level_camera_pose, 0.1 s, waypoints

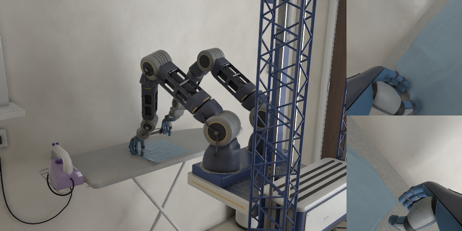R -37 566 1783, 0 100 1, -60 -1 80, 29, tips 13 19 105, 18 60 105, 3 61 105, -11 61 102. L -175 605 1575, 0 100 0, 68 0 -73, 30, tips 13 -18 104, 17 -60 106, 4 -61 105, -10 -61 102. Camera 1498, 0 25 97, 100 0 0
R491641696500600501440499580029t500500500i500500500m500500500r500500500 L456651644500600500568500427030t500500500i500500500m500500500r500500500

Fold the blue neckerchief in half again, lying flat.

R501642682500600500442500582029 L456652643500600500568500426030i499498500m500499500r500501500
